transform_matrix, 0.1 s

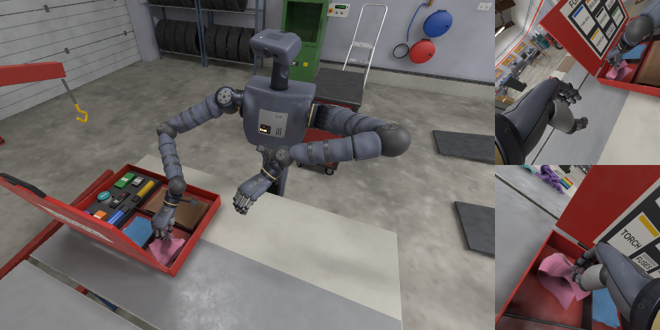R 582 -312 95, 14 -2 -99, 98 -17 14, 0, tips 17 43 122, 21 58 125, 4 57 125, -12 53 122, -27 55 110. L 480 4 318, 14 -11 -98, -77 62 -18, 39, tips 15 -20 124, 21 -74 125, 4 -74 126, -13 -74 122, -27 -77 109. Base. Camera 972 177 982, -70 -24 -67, -33 95 1
right matrix: 0.172 0.975 0.137 0.582 0.985 -0.170 -0.022 -0.312 0.002 0.139 -0.990 0.095; gripper: 0.000; thumb: 0.017 0.043 0.122; index: 0.021 0.058 0.125; middle: 0.004 0.057 0.125; ring: -0.012 0.053 0.122; little: -0.027 0.055 0.110
left matrix: -0.626 -0.767 0.140 0.480 -0.780 0.616 -0.114 0.004 0.001 -0.180 -0.984 0.318; gripper: 0.039; thumb: 0.015 -0.020 0.124; index: 0.021 -0.074 0.125; middle: 0.004 -0.074 0.126; ring: -0.013 -0.074 0.122; little: -0.027 -0.077 0.109
base: 0.000 0.000 0.000

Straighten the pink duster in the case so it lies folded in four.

right matrix: 0.159 0.978 0.138 0.584 0.987 -0.158 -0.020 -0.313 0.002 0.139 -0.990 0.104; thumb: 0.017 0.055 0.117; index: 0.021 0.050 0.122; middle: 0.004 0.053 0.123
left ring: -0.013 -0.075 0.122; little: -0.027 -0.076 0.109
